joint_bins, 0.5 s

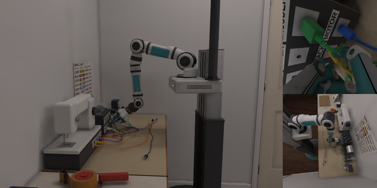R joints 21 67 118 -19 -57 -146, 579 -126 61, 79 -1 -62, -49 60 -63, 29, tips 0 25 113, 17 -5 147, -15 -18 81, -11 15 147, -16 -5 147. Torso joints 814. Base. Camera 384 1657 561, -1 -99 -15, -100 1 0

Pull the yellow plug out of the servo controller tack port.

128 136 121 128 127 128 47 128 128 128 128 128 128 128 128 128 128 128 128 128 128 128 128 128 128 128
